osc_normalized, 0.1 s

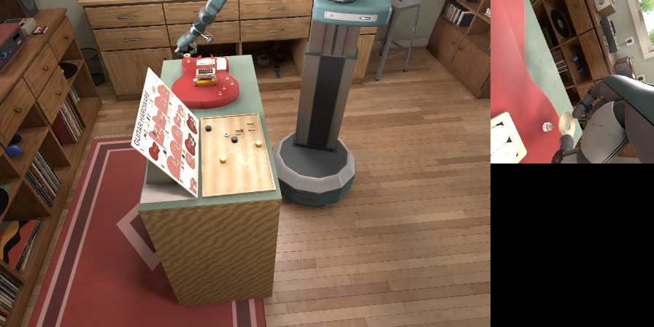R 160 -704 938, -29 -20 -93, 55 -83 0, 17, tips 16 23 106, 17 68 108, 7 44 67. Base. Camera 1562 -25 1728, -67 -19 -72, -25 97 -2

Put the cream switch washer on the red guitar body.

[0.000, 0.006, -0.010, 0.000, 0.000, 0.000, 0.68, 0.000, 0.000, 0.000, 0.000, 0.000, 0.000, 0.000, 0.000, 0.000, 0.000, 0.000, 0.000]
